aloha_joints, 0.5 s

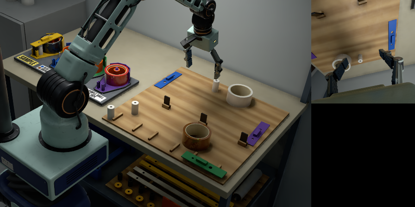R joints 10 37 4 85 -1 44 -7, 654 -71 127, 25 1 -97, 0 100 1, 112. Torso joints 353. Base. Camera -630 -768 954, 67 47 -57, 61 -79 7
[0.181, 0.649, 0.074, 1.479, -0.010, 0.770, -0.124, 0.81, 0.353, 0.000, 0.000, 0.000]

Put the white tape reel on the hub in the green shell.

[0.330, 0.948, 0.078, 0.964, 0.004, 1.028, -0.294, 0.83, 0.353, 0.000, 0.000, 0.000]
